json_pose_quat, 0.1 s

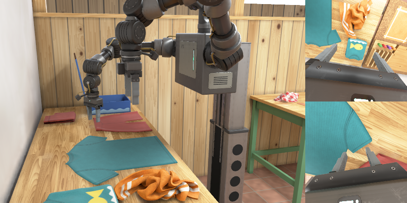R 582 -219 127, 0 0 -100, 57 -82 0, 56. L 494 396 381, 0 0 -100, 0 100 0, 110. Base. Camera 675 1298 590, -26 -93 -24, -96 27 0
{"right": {"position": [0.582, -0.219, 0.127], "rotation": [0.001, 0.955, 0.297, -0.002], "gripper": 0.056}, "left": {"position": [0.494, 0.396, 0.381], "rotation": [0.000, 0.000, -1.000, 0.000], "gripper": 0.110}, "base": [0.000, 0.000, 0.000]}

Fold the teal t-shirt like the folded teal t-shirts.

{"right": {"position": [0.587, -0.225, 0.110], "rotation": [0.000, 0.974, 0.228, 0.000], "gripper": 0.054}, "left": {"position": [0.494, 0.397, 0.381]}}
